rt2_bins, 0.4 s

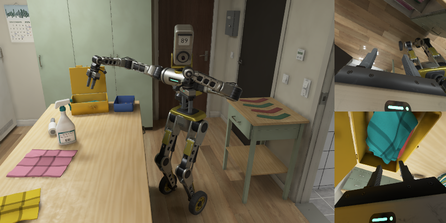R 485 -533 195, 32 -13 -94, -2 99 -15, 46. L 359 330 222, 0 1 -100, -40 -92 -1, 70. Base. Camera 1404 1195 746, -66 -65 -37, -70 71 1

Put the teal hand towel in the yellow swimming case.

0 144 120 118 147 121 78 137 128 128 128 128 128 128 94 128 128 128
